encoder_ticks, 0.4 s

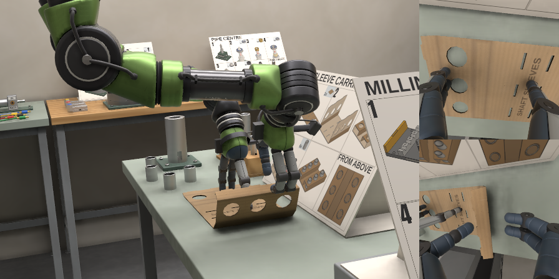R joints 17 4 80 53 -94 79, 473 -211 940, 3 25 -97, -11 -96 -25, 47, tips 0 -33 130, 12 32 131, -12 32 131. L joints -22 15 57 42 -66 89, 486 -12 865, 2 1 -100, -12 -99 -1, 126, tips 0 76 145, 12 -74 146, -12 -74 146. Torso joints 845. Base. Camera -78 -1244 1284, 37 90 -21, 92 -39 -6
2237,2089,2956,2656,976,2944,47,0,-33,130,12,32,131,-12,32,131,1801,2214,2693,2526,1302,3057,126,0,76,145,12,-74,146,-12,-74,146,845,0,0,2048

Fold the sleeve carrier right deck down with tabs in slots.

2267,2106,2913,2662,961,2910,42,0,-28,128,12,28,130,-12,29,130,1787,2226,2645,2498,1335,3067,118,0,63,150,12,-72,148,-12,-73,147,844,0,0,2048
